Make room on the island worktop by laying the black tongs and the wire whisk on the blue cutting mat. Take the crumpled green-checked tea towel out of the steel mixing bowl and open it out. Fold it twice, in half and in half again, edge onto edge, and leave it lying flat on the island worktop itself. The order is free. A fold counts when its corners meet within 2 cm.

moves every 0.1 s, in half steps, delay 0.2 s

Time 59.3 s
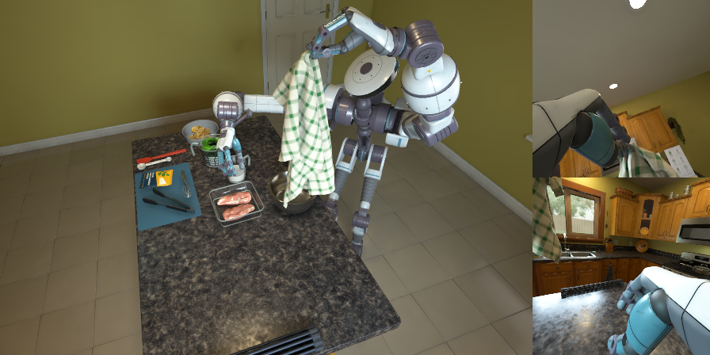C541 R468716514539580454448478418050t521523653i530593655m505594654e447725667 L524580457412547499546586520000t518451653i531436655m506442652e638665506

R582500466484522466500
R580504468482522470500
R580502468480522470500
R582506468480524470500
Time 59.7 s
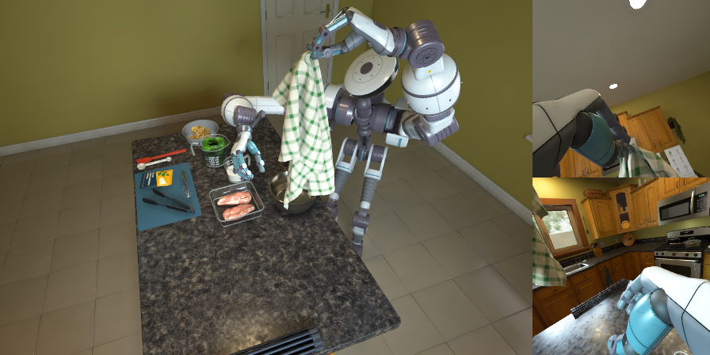C541 R484715507547565441432485429050t521523653i530593655m505594654e447727661 L525580456412547499546586520000t518452653i531436655m506442652e638665506

R582506468480524470500e500524446
R582506468482522470500
R576506470484520472500
R560504476486516476500
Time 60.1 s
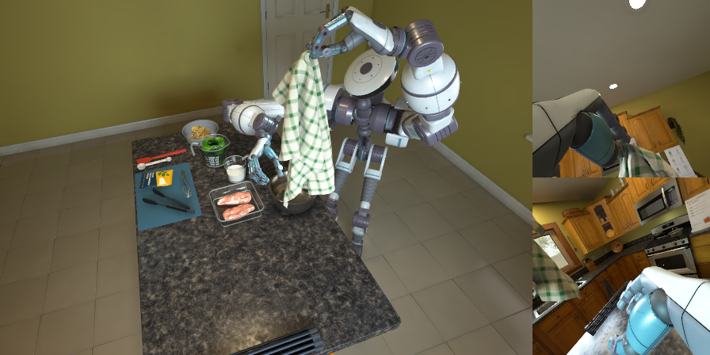C541 R500715500548546425418492443050t521523653i530593655m505594654e447732651 L524580457412547499546586520000t518452653i531436655m506442652e638665505

R542502484490512484500
R522500492494506492500
hold
hold
